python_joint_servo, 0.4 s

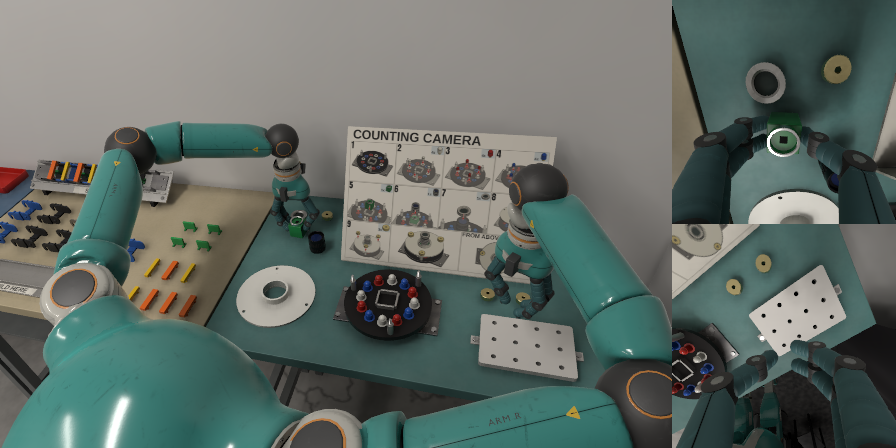R joints 121 85 -75 100 -74 97 -36, 513 -300 136, 0 0 -100, -18 -98 0, 13, tips 0 -15 146, 12 15 146, -12 15 147. L joints 126 68 -99 87 -74 77 -32, 582 239 31, 0 0 -100, 25 -97 0, 29, tips 0 23 145, 12 -23 147, -12 -23 147. Torso joints 360. Base. Camera -59 -406 789, 59 48 -65, 57 -82 -9
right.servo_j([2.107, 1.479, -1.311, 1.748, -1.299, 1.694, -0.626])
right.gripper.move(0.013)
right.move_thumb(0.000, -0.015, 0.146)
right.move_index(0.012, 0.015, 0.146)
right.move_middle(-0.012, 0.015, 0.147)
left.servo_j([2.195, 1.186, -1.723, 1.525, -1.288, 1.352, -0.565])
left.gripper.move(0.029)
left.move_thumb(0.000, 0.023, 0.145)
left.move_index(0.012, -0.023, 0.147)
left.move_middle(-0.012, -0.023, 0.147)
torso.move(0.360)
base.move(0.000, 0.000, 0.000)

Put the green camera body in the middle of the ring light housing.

right.servo_j([2.107, 1.480, -1.311, 1.748, -1.298, 1.693, -0.627])
right.gripper.move(0.014)
right.move_thumb(0.000, -0.016, 0.146)
left.servo_j([2.257, 1.193, -1.691, 1.521, -1.256, 1.436, -0.548])
left.gripper.move(0.014)
left.move_thumb(0.000, 0.006, 0.139)
left.move_index(0.012, -0.009, 0.143)
left.move_middle(-0.012, -0.009, 0.143)
